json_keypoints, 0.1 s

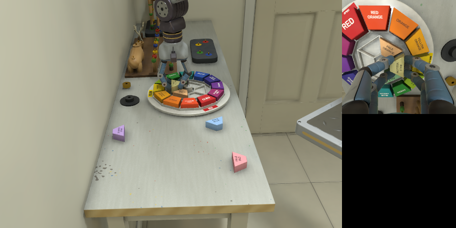R 832 143 48, 0 0 -100, 54 84 0, 18, tips 19 -17 146, 18 18 146, -18 17 146, -18 -17 146. Base. Camera 14 685 550, 71 -45 -54, -56 -83 -5
{"arm": {"points": [832.5, 142.7, 167.8, 822.0, 126.9, 47.8, 842.4, 159.1, 47.9], "thumb": [19.1, -16.6, 145.9], "index": [18.4, 17.6, 145.8], "middle": [-18.4, 16.7, 146.1], "ring": [-18.4, -16.7, 145.7]}, "base": [0.0, 0.0, 0.000]}

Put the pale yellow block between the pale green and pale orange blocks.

{"arm": {"points": [832.1, 142.5, 166.2, 819.8, 123.8, 46.1, 844.3, 162.5, 46.2], "thumb": [18.1, -21.6, 146.9], "index": [18.4, 21.6, 146.8], "middle": [-18.4, 21.7, 147.1], "ring": [-18.4, -21.7, 146.7]}}
